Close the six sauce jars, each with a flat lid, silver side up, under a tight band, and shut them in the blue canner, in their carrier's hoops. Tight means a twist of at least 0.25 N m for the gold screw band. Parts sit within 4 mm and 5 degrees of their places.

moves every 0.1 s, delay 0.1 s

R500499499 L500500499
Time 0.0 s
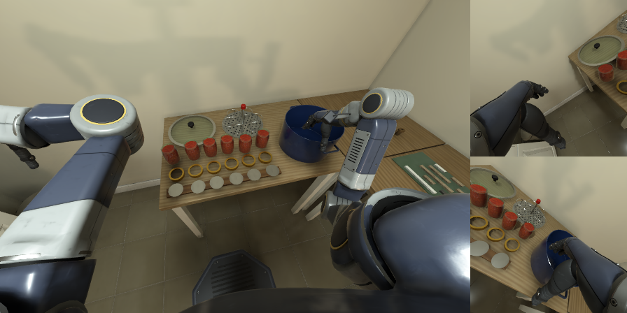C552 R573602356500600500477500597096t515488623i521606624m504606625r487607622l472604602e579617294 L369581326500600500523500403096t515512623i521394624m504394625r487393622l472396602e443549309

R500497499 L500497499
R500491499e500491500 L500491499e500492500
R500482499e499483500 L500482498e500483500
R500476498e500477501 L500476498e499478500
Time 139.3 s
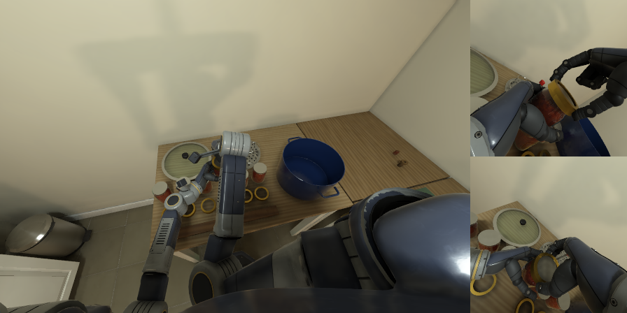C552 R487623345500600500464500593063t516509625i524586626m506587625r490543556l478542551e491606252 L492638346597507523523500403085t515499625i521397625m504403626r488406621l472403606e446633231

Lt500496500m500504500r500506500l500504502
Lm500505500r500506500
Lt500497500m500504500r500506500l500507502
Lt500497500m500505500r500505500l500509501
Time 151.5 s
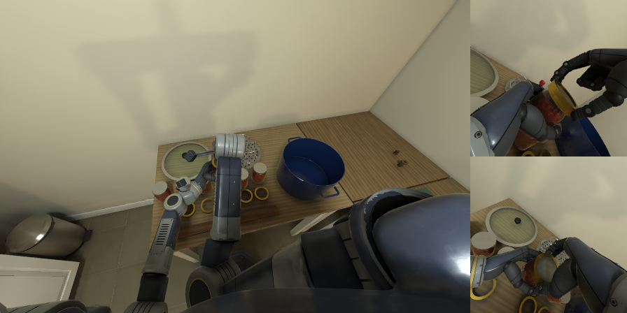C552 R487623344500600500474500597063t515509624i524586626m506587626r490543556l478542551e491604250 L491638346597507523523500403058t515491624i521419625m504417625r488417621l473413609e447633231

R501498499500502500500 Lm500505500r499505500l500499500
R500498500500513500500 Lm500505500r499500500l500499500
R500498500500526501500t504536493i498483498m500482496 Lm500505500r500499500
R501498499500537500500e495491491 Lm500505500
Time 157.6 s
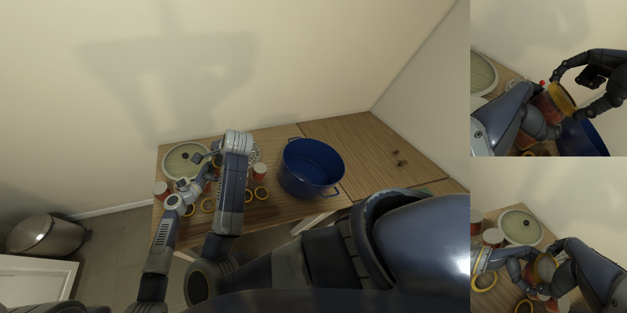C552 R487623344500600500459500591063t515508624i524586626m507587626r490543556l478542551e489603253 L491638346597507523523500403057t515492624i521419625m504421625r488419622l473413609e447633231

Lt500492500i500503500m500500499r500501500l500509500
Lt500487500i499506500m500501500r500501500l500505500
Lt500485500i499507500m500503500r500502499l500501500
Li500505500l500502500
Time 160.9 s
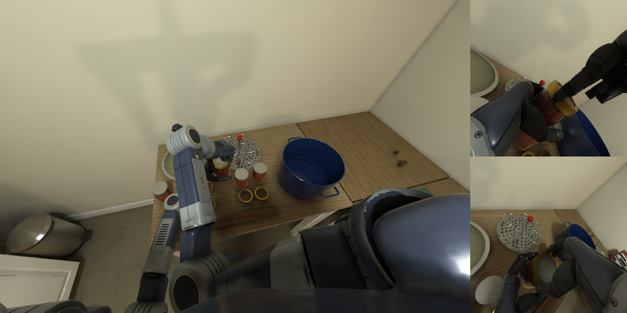C552 R487624345500600501572499570062t517508624i524586626m506586625r490543556l478542551e485596253 L491638346597507523523500403082t516502624i521405626m504407625r487406622l472403606e447633231

Lr500493500
Li500499500r500496500
R501498499500498500500
R501498499499488500500
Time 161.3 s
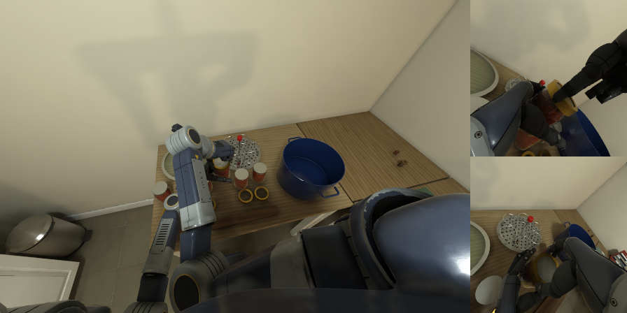C552 R487624345500600501572499570062t516508624i524586626m506586625r490543556l478542551e485596252 L491638346597507523523500403096t515512623i521394624m504394625r487394622l473398603e447633231

R501499498499476501500t500536493m501482497 Ll499497499
R501498498500465501500e511514488
R501497498501457500500
R502497498501454500500
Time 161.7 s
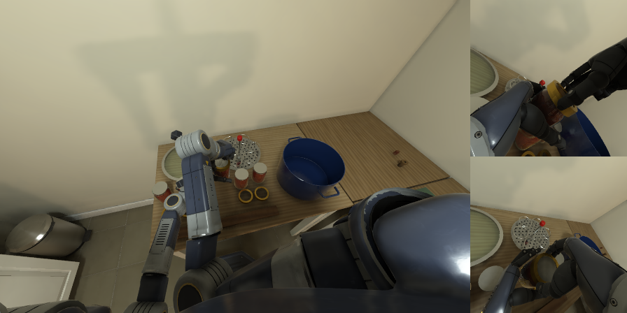C552 R486624345500600499544501590063t515508624i524586626m506587626r490543556l478542551e488600249 L491638346597507523523500403096t515512623i521394624m504394625r487393622l472396603e447633231

R502498498500454500500e507511506
R501498499501461500500
R501499499501471500500
R501499499500482500500
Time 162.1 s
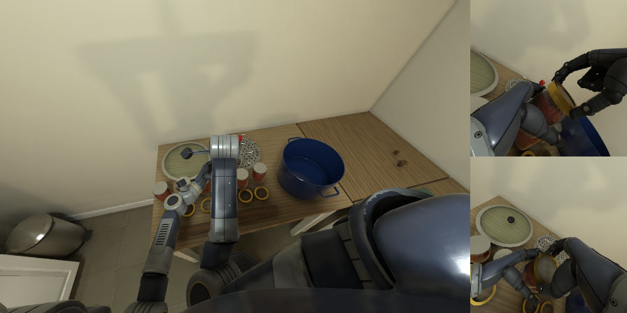C552 R486624345500600500480500598063t514509624i524586626m507587626r490543556l478542551e491605250 L491638346597507523523500403096t515512623i521394624m504394625r487393622l472395602e446633231

R501498498500490500500
hold
R501498498500499500500t504536493
hold
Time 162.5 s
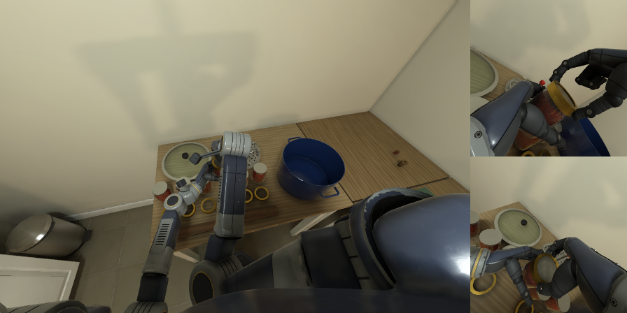C552 R487624345500600501462499593063t514509624i524586626m507587626r490543556l478542551e491606252 L491638346597507523523500403096t515512623i521394624m504394625r487393622l472395602e447633231

hold
hold
Lt500496501i500508501m500504500r500504500l500503502
Li500510501m500505500r500505500
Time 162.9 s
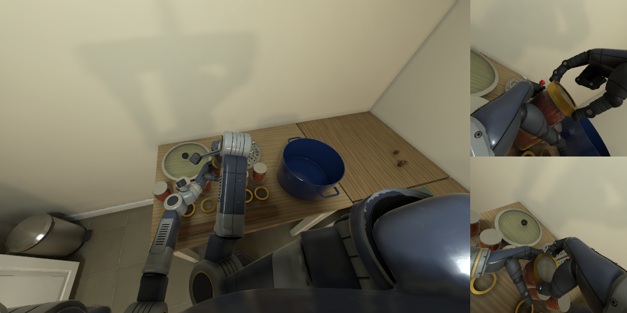C552 R487624345500600500462500593063t515509624i524586626m507587626r490543556l478542551e491606252 L491638346597507523523500403096t515511623i521396625m504395625r487394622l472396602e447633231

L501499499t500495501m500505500
Lt500493500i500506500m500505500r500504500l500503502
Lt500494500i500507500m500505500r500504500l500504502
Lt500495500i500507500m500505500r500504500
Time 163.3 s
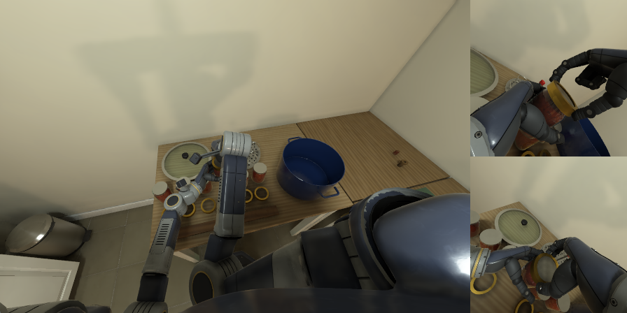C552 R487624345500600500462500593063t515509624i524586626m507587626r490543556l478542551e491606252 L491638346597507523523500403086t515504624i521406625m504401625r487399622l472400605e447633231

Lt500494500i500507500m500505500r500504500
Lt500494500i500507500m500505500r500504500l500502501
Lt500494500i500506500m500505500r500504500
Lt500494500i500506500m500505500r500504500l500502501
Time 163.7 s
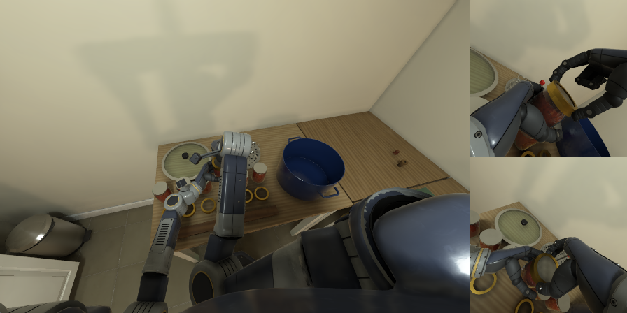C552 R487624345500600500462500593063t515509624i524586626m507587626r490543556l478542551e491606252 L491638346597507523523500403071t515497624i521416625m504407625r487405622l472403606e447633231

Lt500494500i500506500m500505500r500504500l501503501
Lt500495500i500505500m500505500r500504500l501504502
Lt500495500i500500501m500505500r500504500l500503501
Lt499500500i500499500m500505500r500504500l500507502
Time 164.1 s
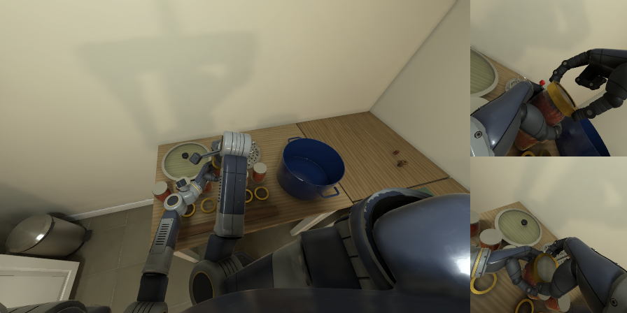C552 R487624344500600500462500593063t516508624i524586626m507587626r490543556l478542551e491606252 L491638346597507523523500403059t515491624i521421625m504413625r487410622l473406608e447633231

Lt500501500m500505500r500504500
Lm500505500r500505500l500499500
Lm500505500r500505500
Lm500505500r500505500
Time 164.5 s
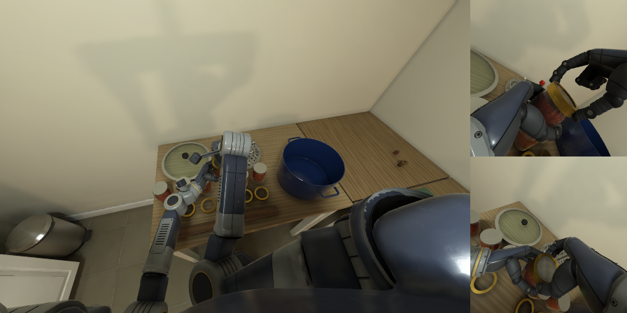C552 R487624344500600500462500593063t516508624i524586626m507587626r490543556l478542551e491606253 L491638346597507523523500403058t515493624i521420625m504420625r487415622l473411609e446633231

Lm500505500r500505500
Lt500499500m499500500r500506500
Lt500493500i500503500m500501500r500507500
Lt500488500i500505500m500502499r500501500
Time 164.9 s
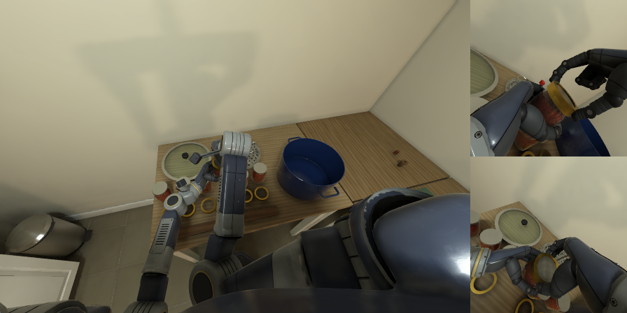C552 R487624344500600500462500593063t516508624i524586626m507587626r490543556l478542551e491606253 L491638346597507523523500403055t515491624i521420625m504422625r487421622l473410609e446633231

Lt500486499i500507499m500503499r500502499l500501500
Lm500503499r500503499
Lt500487499i499507499m500505499
hold
Li500506500
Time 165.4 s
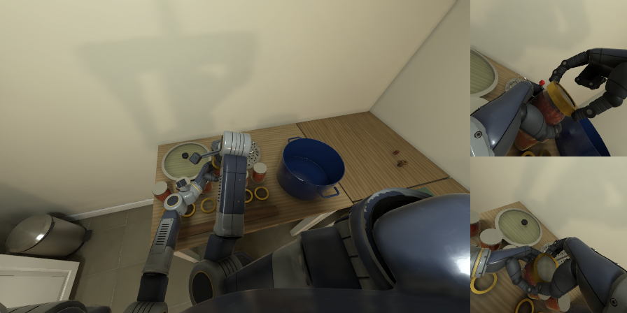C552 R487624344500600500462500593063t516508624i524586626m507587626r490543556l478542551e491606253 L491638346597507523523500403051t516489624i521422625m504424625r487421622l473411609e447633231

Lm500503499
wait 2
R501499499501502501500
R501499500501512501500
R501498500500524500500
R500498500500535500500e495492486
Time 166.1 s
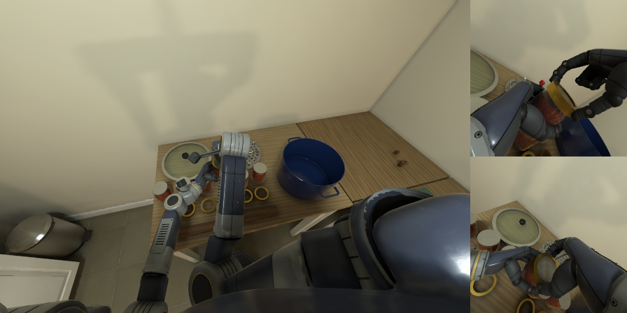C552 R487624345500600500469500595063t516508624i524586626m507587626r490543556l478542551e491605251 L491638346597507523523500403051t516489624i521422625m504424625r487421622l473411609e446633231

R500499500501543500500
R500499500501547500500e492488498
R500499501501547500500
R501499501501542500500
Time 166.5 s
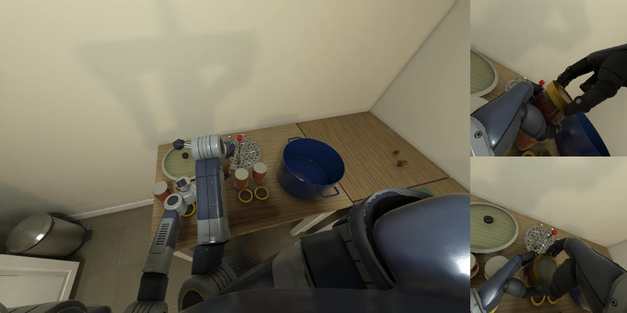C552 R486624345499600499530501595063t515508624i524585626m507587626r490543556l478542551e488600247 L491638346597507523523500403051t516489624i521422625m504424625r487421622l473411609e447633231

R502499500501534500500
R502498500501519499500
R502498499500507499500
hold
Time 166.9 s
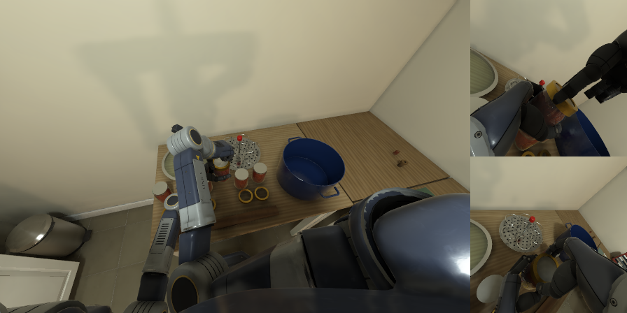C552 R486624345500600501571499571063t515508624i524585626m507587626r490543556l478542551e484595252 L491638346597507523523500403051t516489624i521422625m504424625r487421622l473411609e447633231

Rt505536493m499482496
Lt498490500i500505500m500502500r500502500l500499500
Lt499497500i500502500m500501500r500501500
Lt500501500i500499500m500499500r500499500
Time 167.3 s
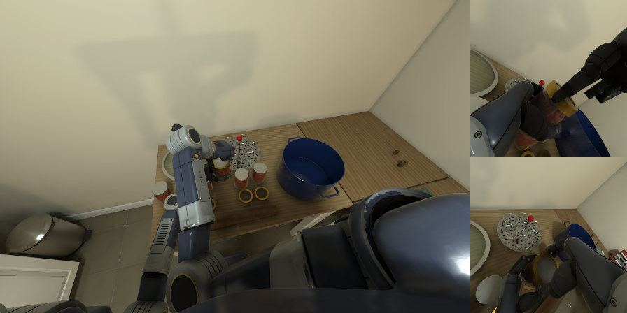C552 R486624345500600500572500569062t516508624i524586626m506586626r490543556l478542551e484595252 L491638346597507523523500403052t516489624i521422625m504423625r487421622l473411609e447633231

Lt501502500i500498500m500498500r500498500l500498499
Lt501503500i500497500m500497500r500497500l500497499
Lt500504500i500496500m500496500r500496500l500496499
Rt502536493 Lt500512500i500487500m500486500r500487500l500492497
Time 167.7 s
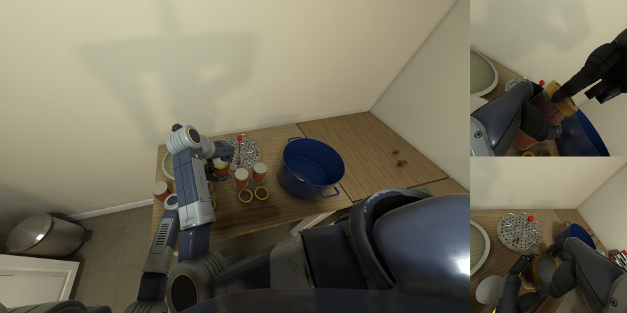C552 R487624345500600500572500569062t517508624i524586626m506586625r490543556l478542551e484595252 L491638346597507523523500403057t516492624i521419625m503421625r487419622l473410609e447633231

Lt499518499i500481500m500478500r500484499l500488494
Lt499516499i500480499m500478500r500482500l500489494
Ll499492496
Rt500536493 Lr500493500
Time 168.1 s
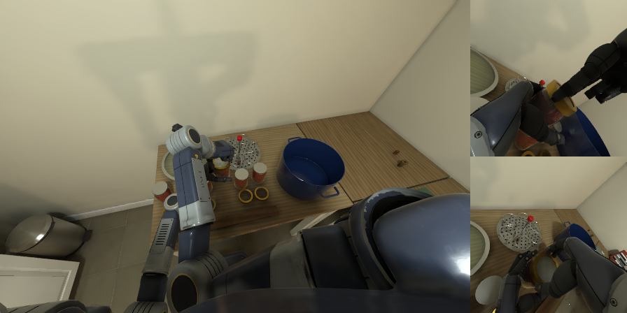C552 R487624345500600500572500569062t517508624i524586626m506586625r490543556l478542551e484595252 L491638346597507523523500403095t515509624i521399625m503399626r487402622l473400604e447633231

Lr500496500
hold
hold
R501498499500498500500
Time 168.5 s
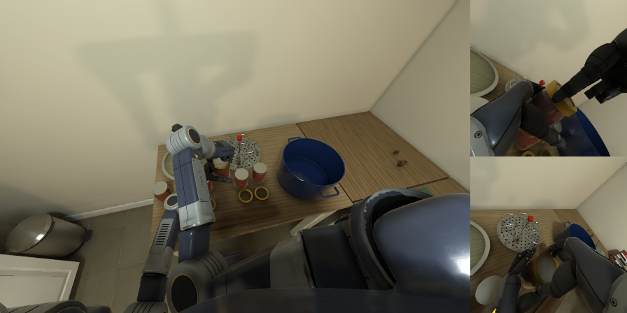C552 R487624345500600500572499569062t516508624i524586626m506586625r490543556l478542551e484595252 L491638346597507523523500403096t515512623i521394624m503394626r487393622l472395602e447633231

R501499499500489500500
R501499498500479501500
R501498498500469501500e509513488
R502498498500462500500
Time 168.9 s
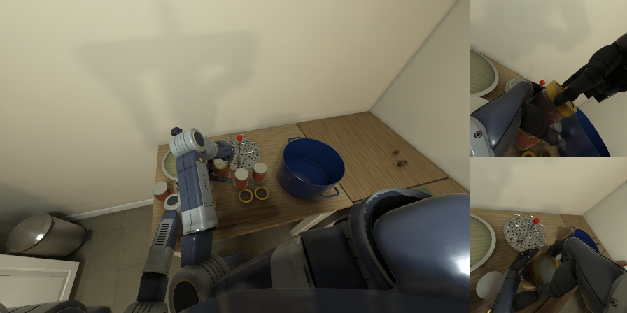C552 R486624345500600500559500580062t516508624i524586626m506586625r490543556l478542551e486597249 L491638346597507523523500403096t515512623i521394624m503394626r487393622l472395602e447633231

R502498498500459500500
R501498498500460500500e507510501
R501498498501467500500
R501498499501474500500
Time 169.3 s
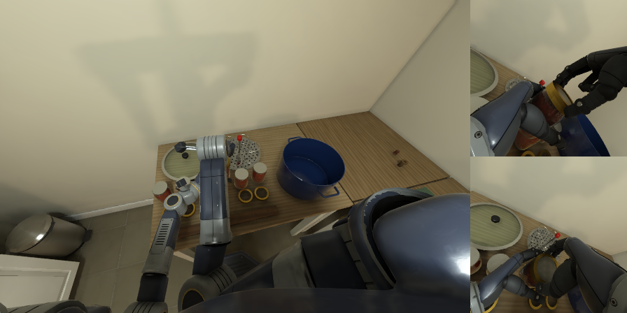C552 R486624345500600500504501600062t516508624i524586626m506586625r490543556l478542551e489602247 L491638346597507523523500403096t515512623i521394624m503394626r487393622l472395602e446633231

R501498498500483500500
R501498498500491500500
hold
hold
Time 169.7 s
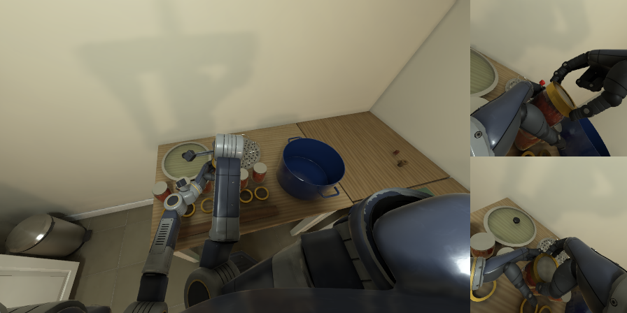C552 R486624345500600500476500597062t516508624i524586626m506586625r490543556l478542551e490604249 L491638346597507523523500403096t515512623i521394624m503394626r487393622l472395602e446633231

hold
hold
Rt500536493m501482496
Lt500498501i500505501m501502500r501503500l500502501
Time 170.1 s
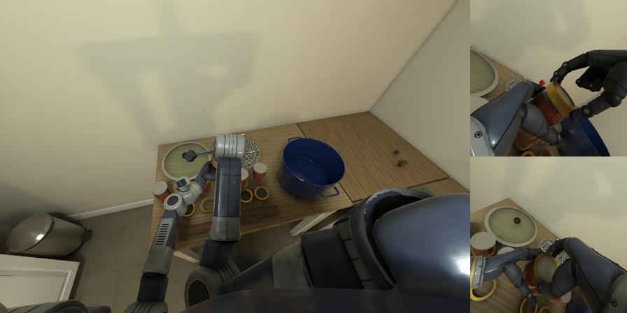C552 R487624345500600500476500597062t516508624i524586626m506586625r490543556l478542551e490604250 L491638346597507523523500403096t515512623i521394624m503394626r487393622l472395602e447633231

L502499499t500496501i500509501m501504499r501505500l500504502
Lt500495501m500504500l500504502
Lt500493501i500506500m500505500r500504500l500505503
Li500506500m500506500r500504500l500506503
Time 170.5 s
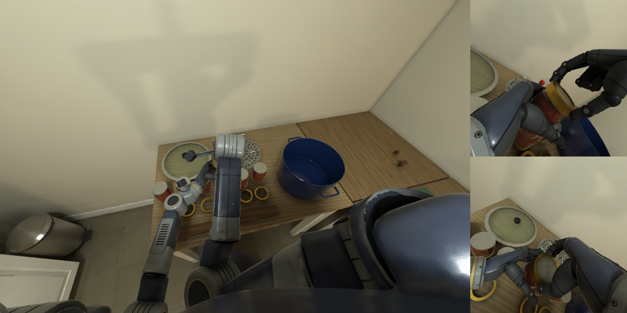C552 R486624345500600500476500597062t514509624i524585626m506587625r490543556l478542551e490604250 L492638346597507523523500403093t515508624i521403625m504398625r488398622l472402606e446633231

Lt500501500i500506500r500504500
R501499498t504535493 Li500506500m500505500r500504500
Li500506500m500505500r500504500l500503501
Lt500501500i500506500m500505500r500504500l500503501
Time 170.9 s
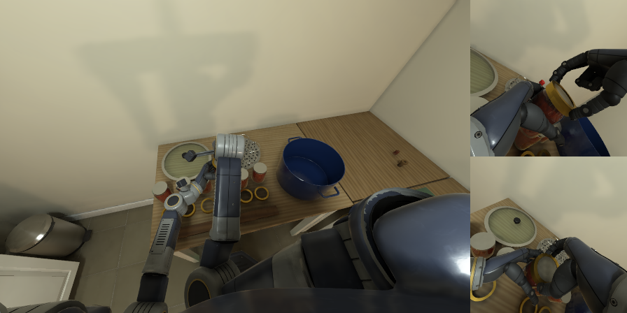C552 R487624345500600500476500597063t514509624i524586626m507587625r490543556l478542551e490604249 L492638346597507523523500403085t515507624i521411625m504405625r488403622l472408608e447633231

Li500506500m500505500r500504500l500507501
Li500506500m500505500r500504500
Li500505500m500505500r500504500l500505500
Li500505500m500505500r499504500l500499500
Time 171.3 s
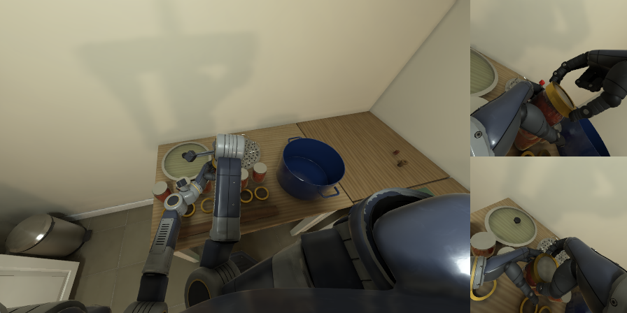C552 R487624344500600500476500597063t514509624i524586626m507587625r490543556l478542551e490604249 L492638346597507523523500403079t515508624i521418625m504411625r488408622l473414609e446633231

Li500505500m500505500r499504500
Li500500501m500505500r500504500
Li500499500m500505500r500505500
Lm500505500r500505500
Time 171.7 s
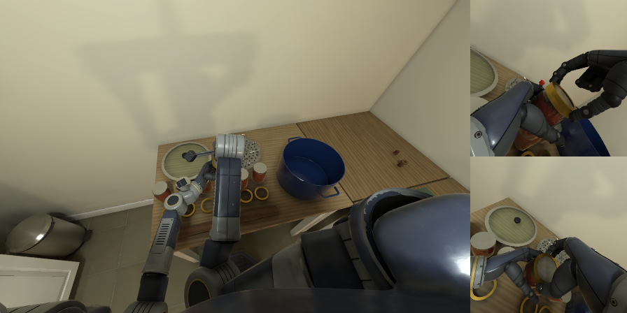C552 R487624344500600500476500597063t515508624i524586626m507587625r490543556l478542551e490604250 L492638346597507523523500403075t515508624i521421626m504417625r487413622l472413609e446633231

Lm500505500r500505500
Rt504536493 Lm500505500r500505500
R501498499500509500500 Lm500505500r500505500
R501498500500521500500 Lt500496501i500502500m499500500r500507500
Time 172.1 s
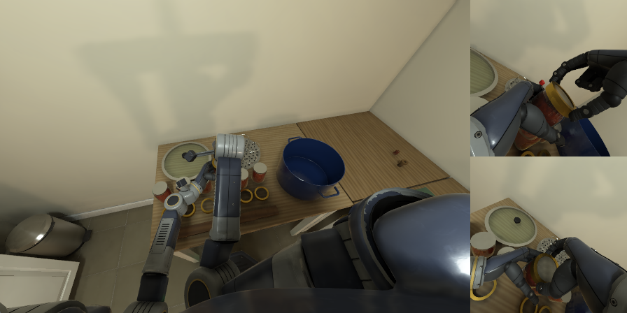C552 R487624344500600500476500597063t515508624i524586626m507587625r490543556l478542551e490604250 L492638346597507523523500403072t515508624i521420625m504422625r487419622l472413609e446633231

R500498500500532500500 Lt500491502i500505500m500500499
R500498500501539500500e494490495 Lt500486502i500507499m500501499
R501498500501539499500 Lt500489502r500502499
R501498500501534499500 Lt500492501i500506499m500503500r500504499l500502500
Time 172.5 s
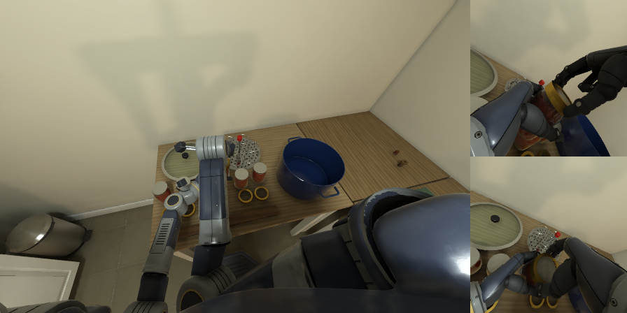C552 R486624345499600499520501598063t516508624i524585626m507587625r490543556l478542551e488600246 L492638346597507523523500403063t515501626i521422625m504424625r487424622l472413609e446633231

R502498501501522500500 Li500506500
Ll500503501
L501500499l500503501
R502497499501500499500
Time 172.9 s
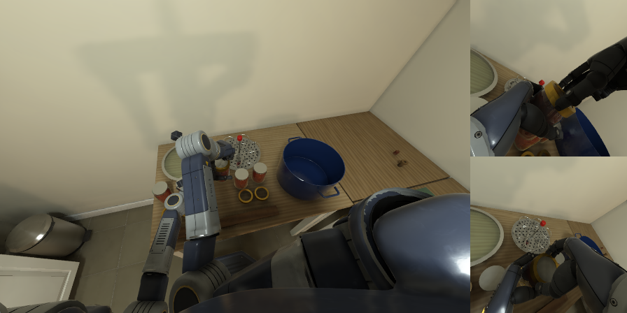C552 R486624345499600499551501586063t516508624i524585626m507586625r490543556l478542551e486597248 L492638346597507523523500403059t515499626i521423625m504426625r487425622l472414609e447633231

Ll500501500
hold
Lt500498500i500502500r500501500
R502498500 Lt500501500i500499500m500499500r500499500l500500501
